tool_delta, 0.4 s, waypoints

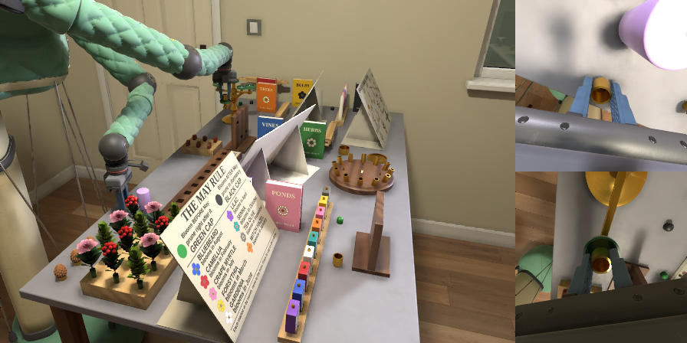R -155 581 1862, 0 100 0, 98 0 20, 26. L -449 727 1137, 0 100 0, -4 0 -100, 27. Base. Camera 750, 0 47 88, 100 0 0

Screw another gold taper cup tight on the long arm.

R501500500500500464514 L500500500500500500491 B500500500
